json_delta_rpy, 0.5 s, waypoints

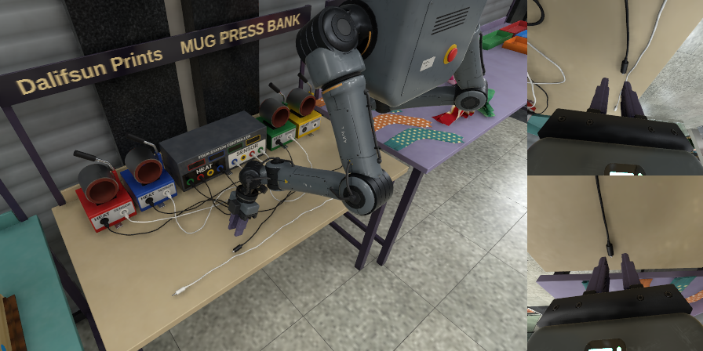R 252 -287 878, 5 -25 -97, 98 19 0, 25. L 155 439 885, -1 36 -93, -100 -2 1, 25. Base. Camera -450 789 1730, 59 -46 -66, -61 -79 0

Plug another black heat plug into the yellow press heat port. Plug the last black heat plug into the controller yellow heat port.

{"right": {"position": {"x": -9.4, "y": -12.0, "z": -37.2}, "rotation": {"roll": 0.0, "pitch": 0.0, "yaw": -3.9}}, "left": {"position": {"x": -18.5, "y": 1.0, "z": -42.2}, "rotation": {"roll": -0.1, "pitch": 0.0, "yaw": 5.1}}, "base": {"forward": 0.0, "left": -0.1, "turn_left": 0.0}}
